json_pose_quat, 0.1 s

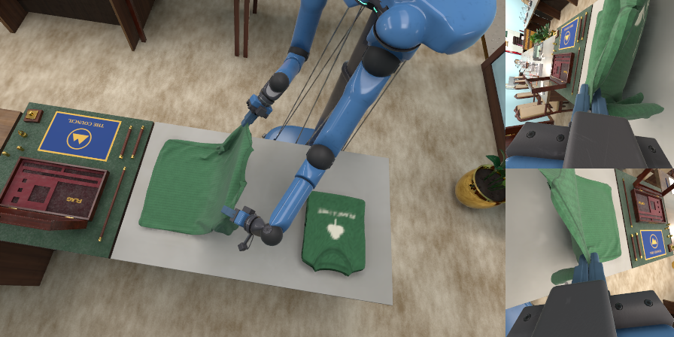R 472 77 316, 69 19 -70, 71 -39 59, 5. L 665 402 301, 49 -70 -52, -49 27 -83, 7. Base. Camera 713 685 1396, -17 -35 -92, -94 35 4
{"right": {"position": [0.472, 0.077, 0.316], "rotation": [0.131, 0.751, 0.536, 0.364], "gripper": 0.005}, "left": {"position": [0.665, 0.402, 0.301], "rotation": [0.087, -0.365, 0.792, -0.481], "gripper": 0.007}, "base": [0.000, 0.000, 0.000]}

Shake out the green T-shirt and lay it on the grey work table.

{"right": {"position": [0.469, 0.078, 0.317], "rotation": [0.131, 0.750, 0.536, 0.364], "gripper": 0.000}, "left": {"position": [0.663, 0.403, 0.302], "rotation": [0.088, -0.365, 0.792, -0.482], "gripper": 0.006}}
